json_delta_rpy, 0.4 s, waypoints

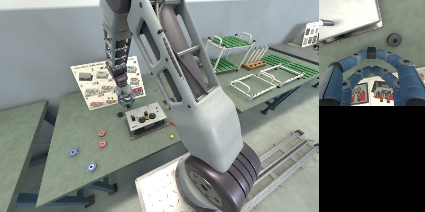R 799 149 85, 1 0 -100, 25 97 0, 13, tips 19 -15 146, 18 14 146, -18 7 143, -18 -6 143. Base. Head -24 48. Camera 268 158 593, 61 -27 -74, -41 -91 0

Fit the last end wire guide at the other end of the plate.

{"arm": {"position": {"x": -16.8, "y": -15.6, "z": 46.4}, "rotation": {"roll": 0.3, "pitch": 0.1, "yaw": -20.0}, "grip": 0.00, "thumb": {"thumb_x": 0.0, "thumb_y": 7.9, "thumb_z": -3.4}, "index": {"index_x": 0.0, "index_y": -10.0, "index_z": -4.0}, "middle": {"middle_x": 0.0, "middle_y": -0.8, "middle_z": 0.4}, "ring": {"ring_x": 0.0, "ring_y": 0.8, "ring_z": 0.4}}, "base": {"forward": 0.0, "left": -0.1, "turn_left": 0.0}, "head": {"pan": -0.1, "tilt": 0.0}}
